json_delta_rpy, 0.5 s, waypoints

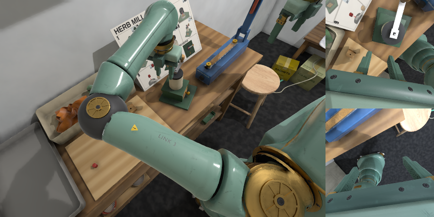R 424 -238 245, 0 0 -100, 0 -100 0, 110. L 532 198 188, 0 0 -100, -79 -61 0, 40. Base. Camera 158 376 641, 47 -19 -86, -48 -87 -7

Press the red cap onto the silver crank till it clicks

{"right": {"position": {"x": -0.1, "y": 0.3, "z": 0.1}, "rotation": {"roll": -0.1, "pitch": -0.1, "yaw": 0.0}}, "left": {"position": {"x": -53.3, "y": 181.9, "z": -53.1}, "rotation": {"roll": 0.0, "pitch": 0.1, "yaw": 0.0}}, "base": {"forward": 0.1, "left": 0.0, "turn_left": 0.0}}
